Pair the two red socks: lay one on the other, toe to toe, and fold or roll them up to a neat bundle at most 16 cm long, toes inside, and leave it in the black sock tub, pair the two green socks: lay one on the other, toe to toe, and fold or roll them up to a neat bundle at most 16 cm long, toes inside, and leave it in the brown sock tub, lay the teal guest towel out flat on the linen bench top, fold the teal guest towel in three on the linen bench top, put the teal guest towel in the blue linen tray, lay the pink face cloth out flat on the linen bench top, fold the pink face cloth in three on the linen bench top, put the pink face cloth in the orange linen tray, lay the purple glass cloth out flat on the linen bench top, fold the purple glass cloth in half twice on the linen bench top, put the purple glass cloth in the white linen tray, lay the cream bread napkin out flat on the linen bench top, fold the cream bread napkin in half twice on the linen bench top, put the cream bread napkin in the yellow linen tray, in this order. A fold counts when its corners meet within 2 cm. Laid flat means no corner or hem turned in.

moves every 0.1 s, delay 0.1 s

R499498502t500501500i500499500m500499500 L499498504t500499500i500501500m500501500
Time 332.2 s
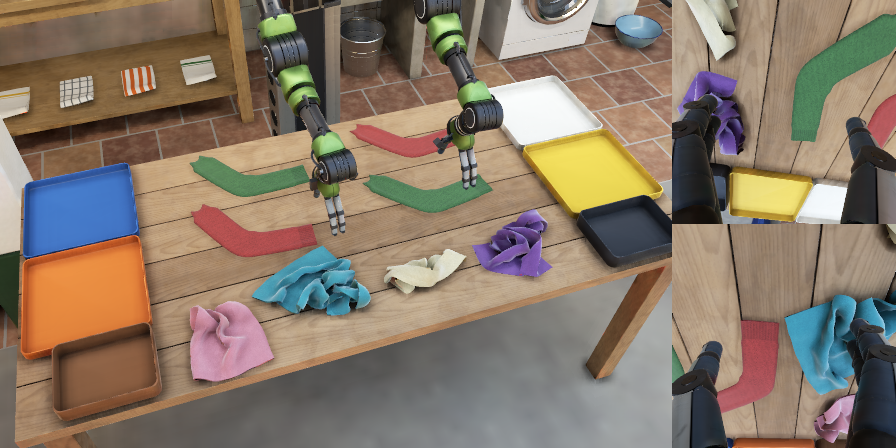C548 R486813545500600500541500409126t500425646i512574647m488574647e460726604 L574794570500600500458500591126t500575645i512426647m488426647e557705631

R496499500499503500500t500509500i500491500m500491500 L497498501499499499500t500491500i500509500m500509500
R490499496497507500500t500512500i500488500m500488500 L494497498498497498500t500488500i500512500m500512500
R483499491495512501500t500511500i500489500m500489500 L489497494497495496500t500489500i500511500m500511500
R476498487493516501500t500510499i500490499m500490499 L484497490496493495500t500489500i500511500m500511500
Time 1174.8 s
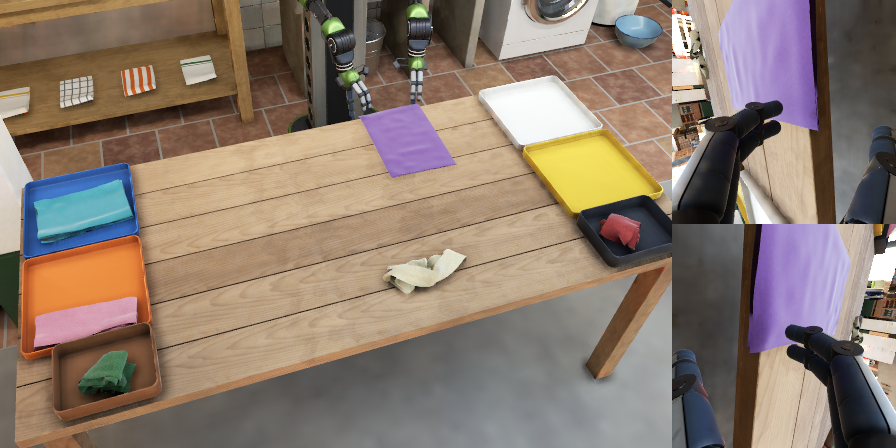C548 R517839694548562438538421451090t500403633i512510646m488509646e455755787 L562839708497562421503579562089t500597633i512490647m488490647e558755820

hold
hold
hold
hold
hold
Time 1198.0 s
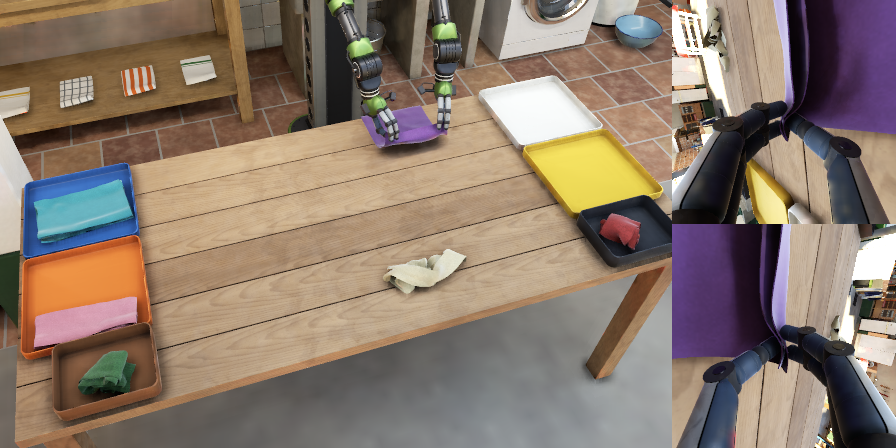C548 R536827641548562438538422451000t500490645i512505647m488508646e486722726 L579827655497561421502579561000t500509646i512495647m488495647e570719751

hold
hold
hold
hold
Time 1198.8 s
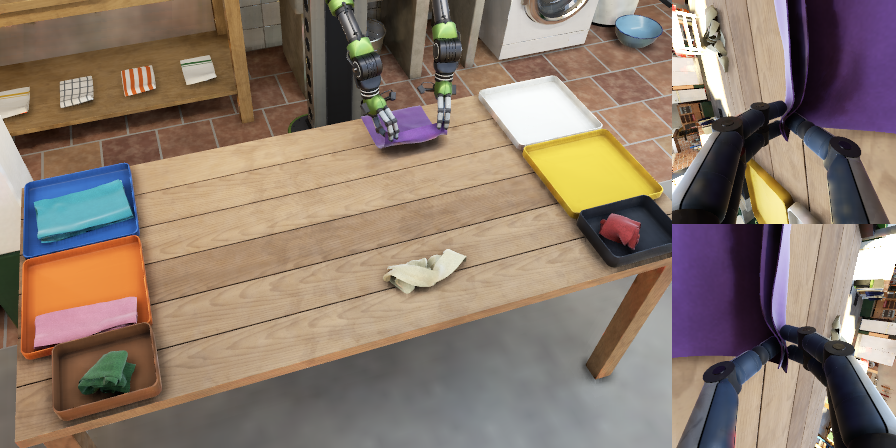C548 R536827641548562438538422451000t500490645i512505647m488508646e486722726 L579826655497562422502578562000t500509646i512494647m488495647e570719751

hold
hold
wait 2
Re497507505 Le500498498
Re495514510 Le501494494
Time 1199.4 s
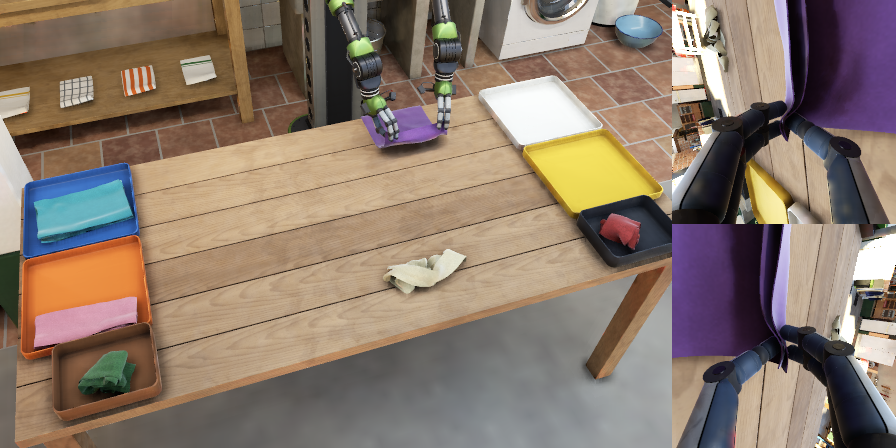C548 R536827641548562438538422451000t500490645i512505647m488508646e486722726 L579826655497562422502578562000t500509646i512494647m488495647e570719751

Re494518512 Le501491491
Re495516510 L499498503e501494493
Re497511506 L499498502e500499496
hold
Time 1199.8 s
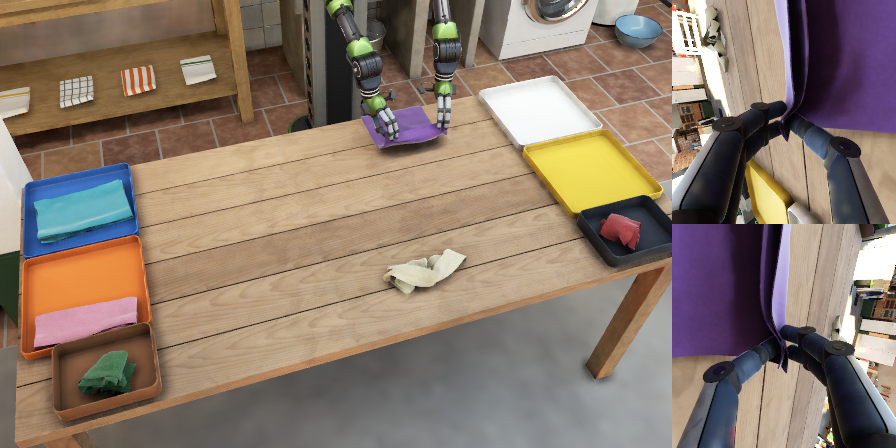C548 R536827641548562438538422451000t500490645i512505647m488508646e484728730 L579826655497562422502578562000t500509646i512494647m488495647e570716748

hold
L500498503
hold
hold
R499498502
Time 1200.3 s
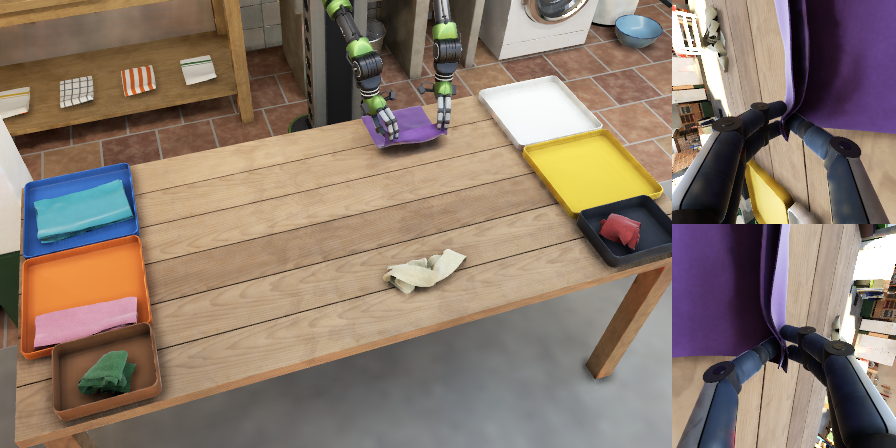C548 R536827641548562438538422451000t500490645i512505647m488508646e483730731 L579827655497562422502578562000t500509646i512494647m488495647e570716748

hold
R499498502e501498497 L499499503e500504502
R499503502e501504498 L499504503e500509502
R499512502e501512498 L499512503e500517502
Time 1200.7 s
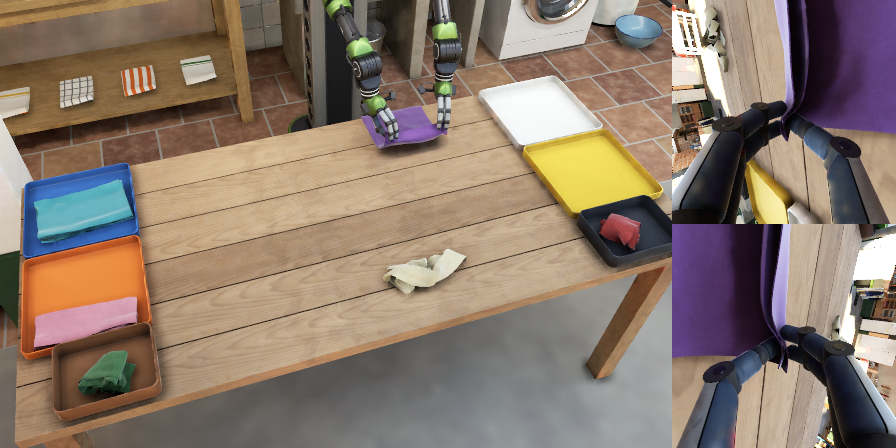C548 R536827641548562438538422451000t500490645i512505647m488508646e483730731 L579827655497562422502578562000t500509646i512494647m488495647e570716748

R499521502e502517495 L499520502e499528504
R499525502e502523496 L500524502e500530502
R500522502e501523498 L500522502e500526501
R499513502e501516499 L500514502e500517500
